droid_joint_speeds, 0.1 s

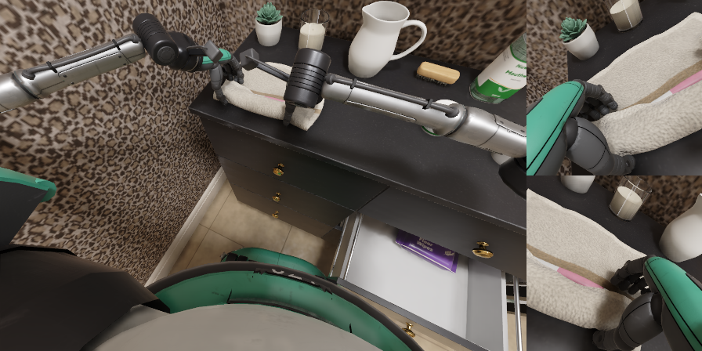R joints 78 21 -84 105 30 -88 97, 513 47 868, 10 15 -98, 98 -21 7, 68, tips 15 5 125, 21 88 126, 4 88 125, -13 89 122, -27 90 109. L joints 64 68 -65 110 61 -47 37, 549 223 868, 4 -18 -98, -98 21 -8, 67, tips 15 -6 124, 21 -88 125, 4 -88 125, -13 -88 122, -28 -90 109. Torso joints 221. Base. Head 14 55. Camera 132 18 1249, 42 14 -89, 24 -97 -4

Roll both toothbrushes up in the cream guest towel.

[-0.01, 0.01, -0.03, 0.02, -0.06, 0.01, 0.02, 0.31, -0.001, 0.033, -0.005, -0.010, -0.014, 0.000, 0.000, -0.019, 0.000, 0.000, -0.045, 0.001, -0.004, -0.031, 0.005, -0.01, -0.01, -0.01, -0.02, -0.03, 0.00, -0.01, 0.30, 0.009, -0.007, 0.000, -0.010, 0.007, 0.000, 0.000, 0.012, 0.000, 0.010, 0.003, 0.000, 0.004, 0.009, 0.004, 0.000, 0.000, 0.000, 0.00, 0.00, 0.00]
